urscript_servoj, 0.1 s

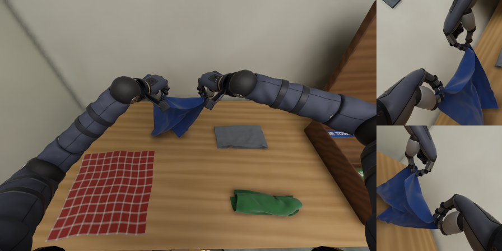R joints 79 40 -83 105 40 -49 36, 625 -67 273, 39 3 -92, 71 63 32, 0, tips 15 42 123, 24 53 125, 6 53 124, -10 43 56, -22 41 51. L joints 47 31 -43 112 26 -72 21, 611 107 272, 39 3 -92, -82 47 -33, 0, tips 16 -42 122, 23 -57 124, 6 -57 124, -10 -43 56, -22 -42 51. Torso joints 763. Base. Head 0 50. Camera 127 0 670, 64 0 -77, 0 -100 0
servoj([1.3766, 0.6934, -1.4503, 1.8307, 0.7021, -0.8474, 0.6288]) # right
rq_move(255) # right
set_thumb([0.015, 0.042, 0.123]) # right
set_index([0.024, 0.053, 0.125]) # right
set_middle([0.006, 0.053, 0.124]) # right
set_ring([-0.010, 0.043, 0.056]) # right
set_little([-0.022, 0.041, 0.051]) # right
servoj([0.8183, 0.5438, -0.7433, 1.9483, 0.4562, -1.2587, 0.3650]) # left
rq_move(255) # left
set_thumb([0.016, -0.042, 0.122]) # left
set_index([0.023, -0.057, 0.124]) # left
set_middle([0.006, -0.057, 0.124]) # left
set_ring([-0.010, -0.043, 0.056]) # left
set_little([-0.022, -0.042, 0.051]) # left
set_torso([0.763])
set_base([0.000, 0.000, 0.0000])
set_head([0.0004, 0.8724])

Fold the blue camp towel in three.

servoj([1.4145, 0.6962, -1.4166, 1.8639, 0.6702, -0.9017, 0.6614]) # right
set_thumb([0.017, 0.049, 0.120]) # right
set_index([0.023, 0.049, 0.124]) # right
set_middle([0.006, 0.050, 0.122]) # right
set_ring([-0.010, 0.043, 0.057]) # right
set_little([-0.022, 0.041, 0.052]) # right
servoj([0.8746, 0.5397, -0.7245, 1.9513, 0.4799, -1.2560, 0.3306]) # left
rq_move(254) # left
set_thumb([0.016, -0.047, 0.120]) # left
set_index([0.023, -0.054, 0.123]) # left
set_middle([0.006, -0.055, 0.123]) # left
set_ring([-0.010, -0.043, 0.055]) # left
set_little([-0.021, -0.041, 0.052]) # left
set_base([0.000, 0.000, 0.0002])
set_head([0.0004, 0.8752])
